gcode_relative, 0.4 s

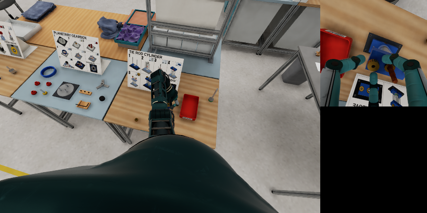R 546 58 959, 0 0 -100, 21 98 0, 41, tips 0 -29 153, 25 14 153, -25 15 153. Base. Camera 95 15 1720, 48 11 -87, 21 -98 0

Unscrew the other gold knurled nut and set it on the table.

G91 G1 X-0.2 Y-0.1 Z-3.3 A-0.1 B-0.3 C-21.9 S41.6
